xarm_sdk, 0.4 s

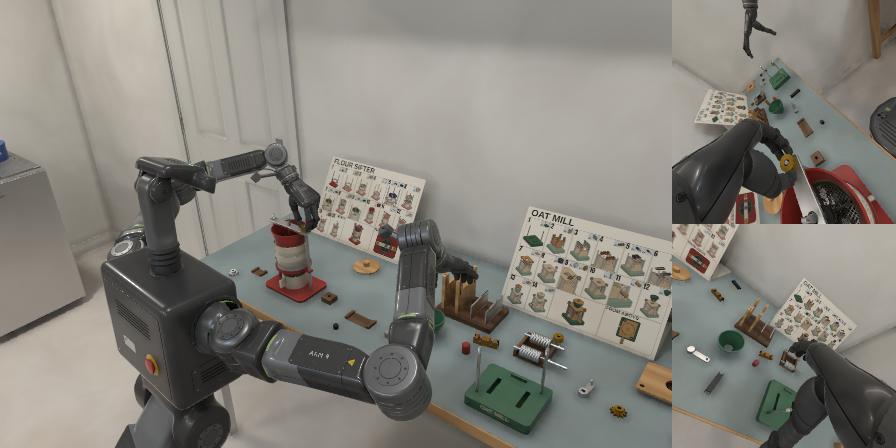R 459 -380 272, 0 0 -100, 100 0 0, 96, tips 13 -27 114, 21 122 114, 4 122 115, -13 123 111, -29 119 91. L 530 154 246, 3 -2 -100, -3 100 -2, 20, tips 15 -28 124, 24 -63 125, 6 -63 125, -10 -43 56, -22 -41 51. Base. Camera -407 -965 991, 61 64 -46, 70 -71 -6
right.set_servo_cartesian([459.4, -380.4, 271.8, 179.8, -0.2, 90.3])
right.set_gripper_position(850)
right.move_thumb(13.1, -27.4, 113.7)
right.move_index(21.3, 121.6, 114.1)
right.move_middle(4.2, 122.1, 114.8)
right.move_ring(-12.6, 122.7, 111.5)
right.move_little(-28.7, 118.7, 90.5)
left.set_servo_cartesian([529.9, 154.0, 245.7, -178.9, 1.5, -178.1])
left.set_gripper_position(175)
left.move_thumb(14.7, -28.5, 124.2)
left.move_index(24.3, -63.5, 125.0)
left.move_middle(6.3, -63.1, 125.5)
left.move_ring(-10.0, -42.9, 55.7)
left.move_little(-21.6, -41.5, 51.0)
base.move(0.0, 0.0, 0.0)

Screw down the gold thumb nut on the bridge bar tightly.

right.set_servo_cartesian([459.7, -380.3, 271.7, 179.8, -0.2, 90.3])
right.move_thumb(15.0, -28.2, 112.9)
right.move_index(21.3, 121.8, 113.3)
right.move_ring(-12.5, 122.3, 111.8)
right.move_little(-28.9, 118.6, 90.6)
left.set_servo_cartesian([530.2, 154.0, 245.6, -178.9, 1.4, -178.1])
left.set_gripper_position(252)
left.move_thumb(14.8, -23.3, 124.4)
left.move_index(24.4, -69.3, 125.1)
left.move_middle(5.7, -69.2, 125.6)
left.move_ring(-9.9, -41.8, 57.4)
left.move_little(-20.9, -40.7, 51.7)
base.move(0.1, 0.1, 0.0)
